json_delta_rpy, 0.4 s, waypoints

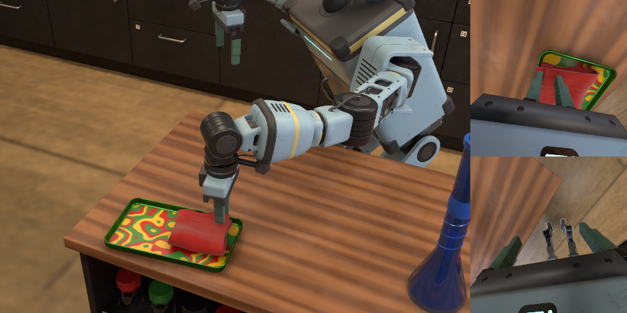R 459 20 205, 0 0 -100, 0 -100 0, 110. L 634 468 47, -2 -4 -100, 58 81 -4, 23. Camera 965 1404 891, -29 -76 -57, -94 35 1

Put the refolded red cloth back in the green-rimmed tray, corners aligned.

{"right": {"position": {"x": 0.0, "y": 0.1, "z": -0.1}}, "left": {"position": {"x": -1.1, "y": 1.5, "z": -13.2}, "rotation": {"roll": -2.4, "pitch": 1.6, "yaw": -0.2}}}
